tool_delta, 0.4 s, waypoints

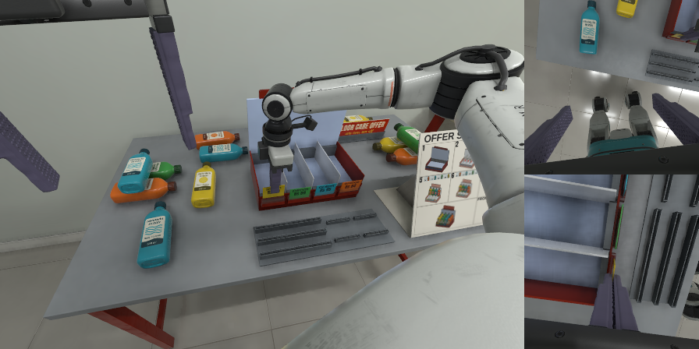R 36 440 413, 0 100 0, 18 0 -98, 1. L -151 137 179, 0 100 0, 87 0 50, 128. Base. Head -30 43. Camera 549, 0 68 73, 100 0 0

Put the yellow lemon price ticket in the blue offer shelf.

R499499505501500500499 L500500500 E500500
